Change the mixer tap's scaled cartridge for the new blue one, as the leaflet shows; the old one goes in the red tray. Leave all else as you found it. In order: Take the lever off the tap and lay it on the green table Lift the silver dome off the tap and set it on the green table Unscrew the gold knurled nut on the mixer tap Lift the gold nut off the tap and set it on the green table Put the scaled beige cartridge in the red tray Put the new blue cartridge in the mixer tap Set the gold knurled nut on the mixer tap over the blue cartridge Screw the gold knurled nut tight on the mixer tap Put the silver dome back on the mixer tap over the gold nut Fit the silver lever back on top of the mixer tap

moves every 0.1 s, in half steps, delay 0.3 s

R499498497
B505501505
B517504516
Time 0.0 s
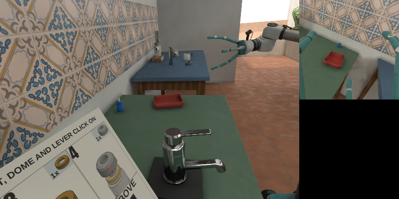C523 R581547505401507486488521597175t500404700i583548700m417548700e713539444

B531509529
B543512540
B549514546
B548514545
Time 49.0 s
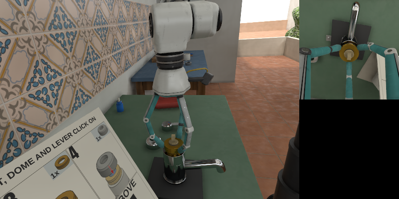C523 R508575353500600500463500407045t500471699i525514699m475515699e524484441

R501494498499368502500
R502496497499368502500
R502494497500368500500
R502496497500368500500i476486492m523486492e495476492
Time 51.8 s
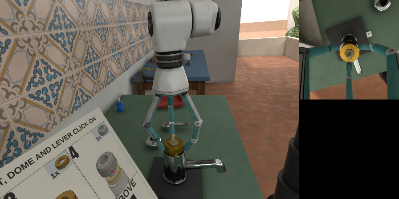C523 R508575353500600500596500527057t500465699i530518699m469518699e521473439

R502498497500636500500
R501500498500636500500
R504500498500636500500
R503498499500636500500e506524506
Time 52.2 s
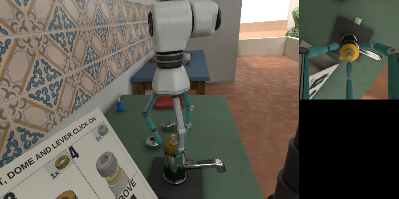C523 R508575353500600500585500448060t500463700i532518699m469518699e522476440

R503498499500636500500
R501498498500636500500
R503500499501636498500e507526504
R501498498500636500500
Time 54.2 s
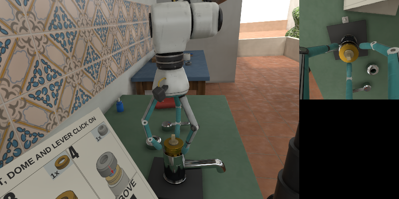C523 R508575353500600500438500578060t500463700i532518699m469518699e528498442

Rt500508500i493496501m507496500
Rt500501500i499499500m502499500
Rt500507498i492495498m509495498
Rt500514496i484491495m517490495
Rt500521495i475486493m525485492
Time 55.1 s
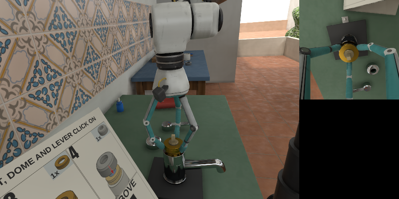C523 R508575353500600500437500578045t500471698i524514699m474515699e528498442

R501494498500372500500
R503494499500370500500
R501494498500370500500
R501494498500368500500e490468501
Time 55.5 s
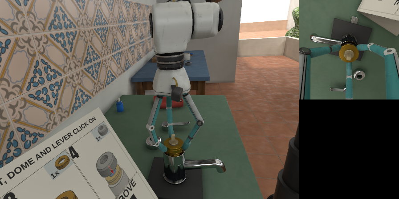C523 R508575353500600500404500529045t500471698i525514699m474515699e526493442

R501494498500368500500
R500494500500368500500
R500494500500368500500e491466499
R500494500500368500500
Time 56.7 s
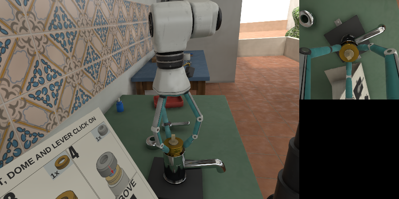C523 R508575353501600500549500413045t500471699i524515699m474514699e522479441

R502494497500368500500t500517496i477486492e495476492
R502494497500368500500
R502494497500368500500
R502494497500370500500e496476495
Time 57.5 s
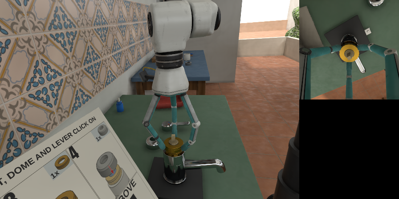C523 R508575353501600500586500550045t500472699i525515699m474515699e521471438

R503498499500454500500
hold
hold
Ri476488492
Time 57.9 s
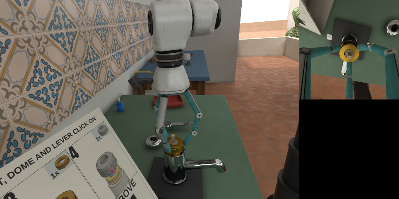C523 R508574353500600500545500589045t500472699i525514699m475516699e521469438

R504496498
R504486498
R503472499e499480502
R501446498
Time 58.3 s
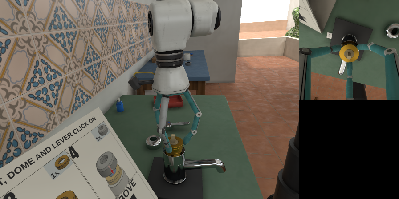C523 R508574353500600500543500590045t500472699i525514699m475516699e521469438

R503426502500504500500i476489492m524483491
R510420518500516500500
R519430544502530501500m523484492
R529454576502548501500
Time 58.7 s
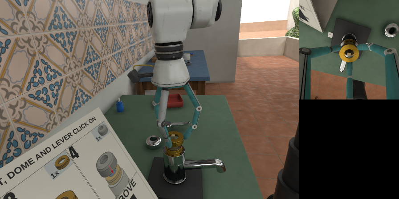C523 R508567353500600500544500590045t500472699i525514699m475516699e521464439

R539482602501564498500e524486606
R541518613501572498500
R541548610501574498500i478487493m525486492
R536576595501576498500
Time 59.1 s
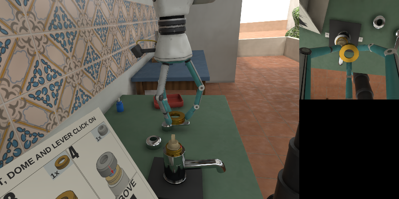C523 R512558364500600500565500576045t500472699i524515699m474515699e523459452

R531596580501576498500
R527610561500576500500
R522618547502574501500e526578534
R515622531502568501500e521578516
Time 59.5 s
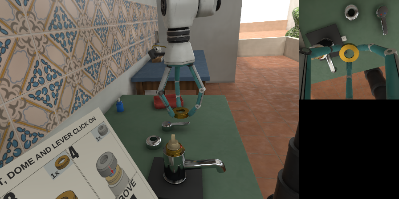C523 R518570382501600500592500539045t500472699i524515699m474515699e528466468

R510620518502558501500e516576501
R506602509500538500500e512562496
R503578502
R503550499499506502500
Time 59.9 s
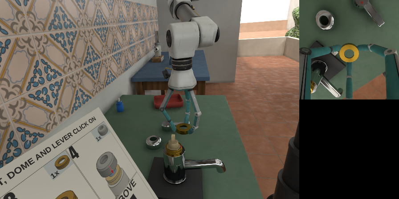C523 R520591389501600500600499498045t500472699i524515699m474515699e532480471

R504532498
R502514497
hold
hold
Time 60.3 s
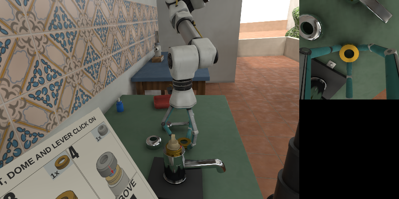C523 R521603390501600500599499490045t500472699i524515699m474515699e533487469

R503500499t500513497i483489495m519489494
Rt500504499i494496499m507496499
Rt500499500i500501500m499500500
Rt500499500i501501500m499501500
Rt500499500i501501500m499501500
Rt500498500i502501500m499501500
R501498498t500496500i504502500m497502500
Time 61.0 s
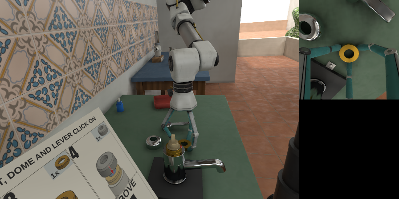C523 R521603390500600500599500490050t500469699i526516699m472517699e533488469

Rt500495500i504502500m497502500
hold
Ri502500500m499500500
R501492498t500500501
R501468498
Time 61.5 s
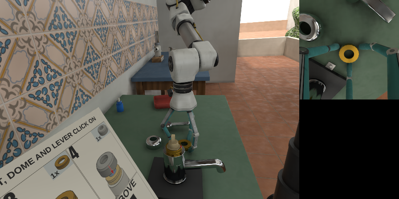C523 R521604390500600500599500490058t500464699i530518699m469519699e533488469

R501436498
R500404493500502500500
R500380486
R495370475500504500500
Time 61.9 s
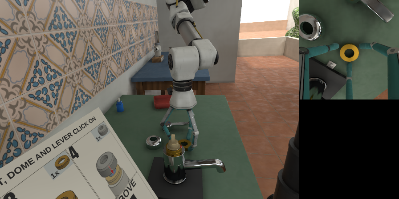C523 R520599390500600500599500490059t500464700i531518699m469518699e533485470

R491370463501504498500e482426491
R484376447501506498500
R479386429
R474402412503506499500
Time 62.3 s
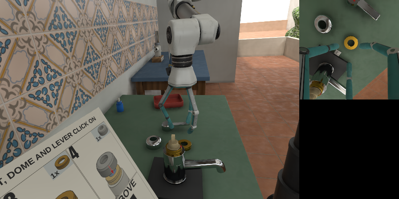C523 R519578386500600499599500488059t500464700i531518699m469518699e531474472

R468422398
R464454386500506500500
R464484383500506500500
R469520401500506500500
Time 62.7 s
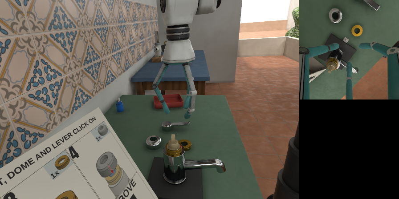C523 R514560372500600500599500485059t500464700i531518699m469518699e525465460

R477546428e488526430
R488564459499504502500
R496568483499506502500
R500560496
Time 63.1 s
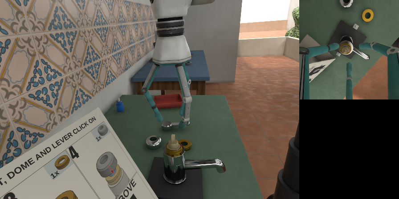C523 R509562355501600501598499481059t500464700i531518699m469518699e521467443

R503546499
R503526499
hold
hold
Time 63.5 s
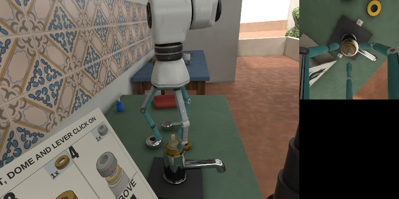C523 R508573353501600500598499479059t500464700i531518699m469518699e521473439

hold
Rt500503500i498499501m502499500
Rt500509500i493496501m507496500
Rt500512500i490494500m510494500
Rt500512500i489494500m510494500
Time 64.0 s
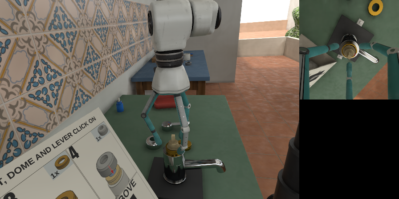C523 R508574353500600500598500479059t500464700i531518699m469518699e521474439

Rt500512500i489494500m510494500
Rt500505500i490495500m510494500
Rt500506500i495497500m504497500
Rt500504499i496498499m503498499
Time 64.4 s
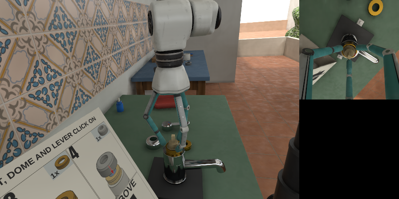C523 R508574353500600500598500479031t500479700i519511700m480512699e521474439

Rt500510496i489494495m510494495
Rt500515494i481489491m519490492
Rt500516494i479487490m521488491
hold
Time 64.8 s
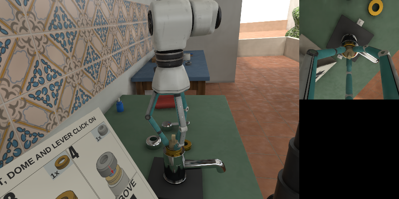C523 R508574353500600500598500479021t500484700i515509700m485509700e521474439

hold
R502494497
R502488497
R502480497
R503472499
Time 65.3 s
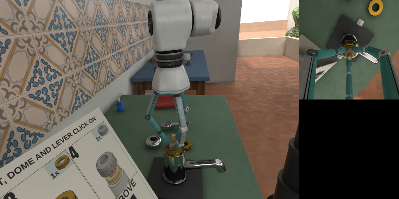C523 R508574353500600500598500479019t500485699i514508699m485509699e521474439

R503462499
R503450499
R501442498
R501438498
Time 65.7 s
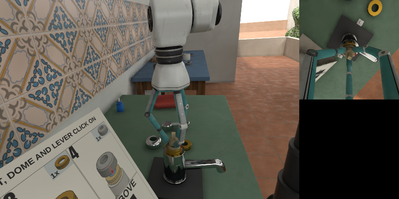C523 R508571353500600500598500479019t500485699i514508699m485509699e521472440

R504456498
Ri479489491
hold
R501496498
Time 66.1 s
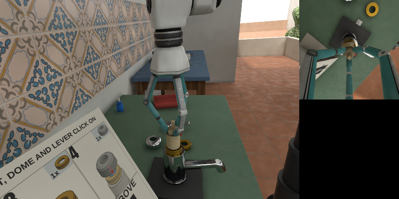C523 R508562353500600500598500479019t500485699i514508699m485509699e521467441

hold
R502496504
R503498528500502500500e505494529
R504498560500504500500e511492560
R508498594500508500500e520490594
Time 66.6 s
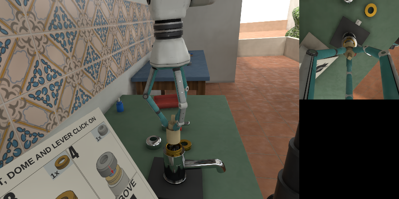C523 R508560353500600500598500479019t500485699i514508699m485509699e521467441

R511498619500510500500e531492618
R511498631500514500500e540494626
R510498635500516500500e548494624
R511502634501518498500e556498622
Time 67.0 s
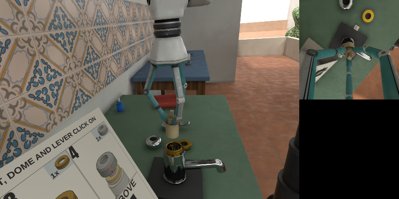C523 R508560364500600500597500476019t500485699i514508699m485509699e524465455

R509502632502516501500e562496617
R509506632503516499500m522488491e568498611
R511506634503518499500e577498609
R509506632500518500500e584500605
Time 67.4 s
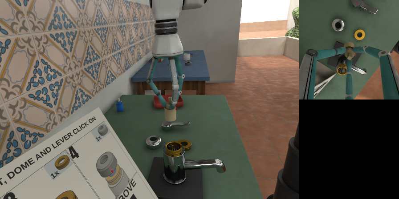C523 R509560388500600499594499467019t500485699i514509699m485509699e533464477

R509508632500518500500e589498598
R511510634501516498500
R509512632503518499500
R509516632503518499500
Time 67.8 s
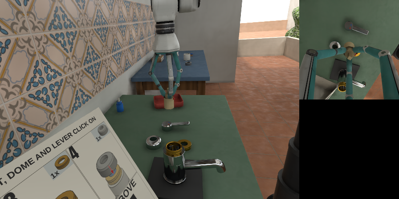C523 R510562412500600499590500457019t500485699i514509699m485509699e547464496

R509518632502518501500
R509520632502516501500
R511522634502516501500
R510526631502518501500
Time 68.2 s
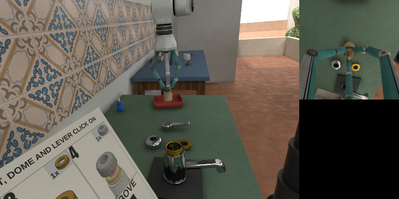C523 R511565436501600500585499448019t500485699i514509699m485509699e563465509

R509530630502518501500
R508536627502516501500
R510540621502514501500
R508542601500510500500
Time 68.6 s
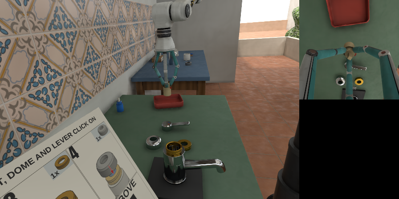C523 R513569459500600500579500439019t500485699i514508699m485509699e579466518

R508538576500506500500
R504524545
R503510521502502501500t500514496
hold
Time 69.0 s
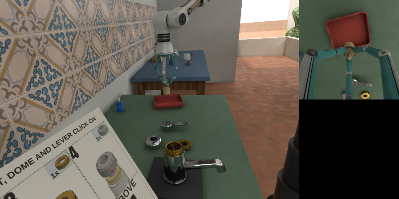C523 R514577479500600499574500433019t500486699i514508699m485509699e587466521

hold
hold
R502522497
R502548497
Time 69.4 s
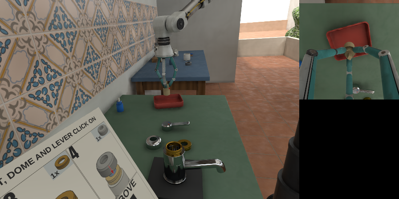C523 R514579484500600500574500432019t500485699i514508699m485509699e588466521

R504560498e470510490
R502554497e469506489
R501538498e481506492
R502524497e489508495
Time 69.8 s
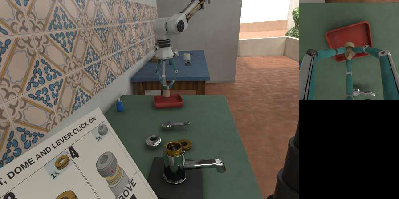C523 R514585484500600500573500432019t500485699i514508699m485509699e585467520

R503512499e492504497
hold
hold
hold
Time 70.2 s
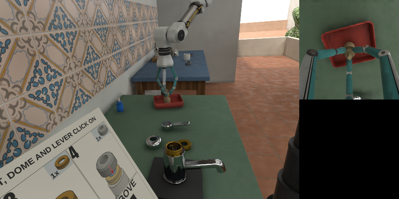C523 R514592484500600500573500432019t500485699i514508699m485509699e582468519

hold
Rt500507498i490494497m511494496
Rt500499500i500500501m500500501
Ri501501500m499500500
Rt500499500m499501500
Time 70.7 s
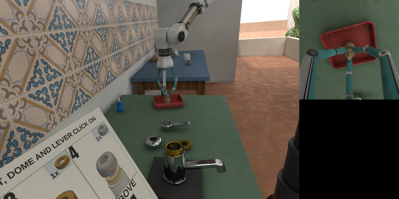C523 R514592484500600500573500432019t500485699i514508699m485509699e582468519

Rt500499500i501501499m499501499
Rt500498500i502501500m498501500
Rt500491500i507504500m493504500
Rt500486500i511506500m488506500
Rt500488500i510506500
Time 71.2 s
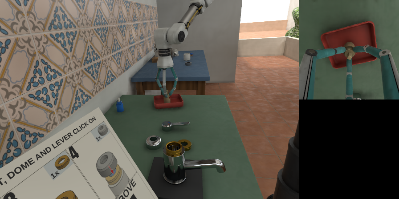C523 R514592484500600500573500432025t500482699i516510699m483510699e582468519

hold
Rt500498500
hold
R504482498
